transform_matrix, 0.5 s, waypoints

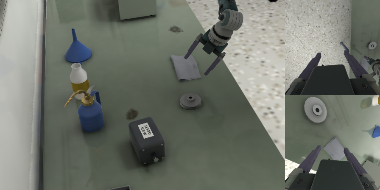R 48 -319 82, -32 -37 -87, -60 -63 49, 80. L 241 -13 294, 0 0 -100, 0 -100 0, 80. Camera 1156 -660 897, -77 9 -63, 18 98 -7
right matrix: 0.729 -0.604 -0.323 0.048 -0.685 -0.630 -0.366 -0.319 0.018 0.488 -0.873 0.082; gripper: 0.080
left matrix: 1.000 0.000 0.001 0.241 0.000 -1.000 -0.001 -0.013 0.001 0.001 -1.000 0.294; gripper: 0.080

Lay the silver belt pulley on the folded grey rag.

right matrix: 0.509 -0.838 -0.193 0.108 -0.859 -0.482 -0.172 -0.350 0.051 0.254 -0.966 0.083
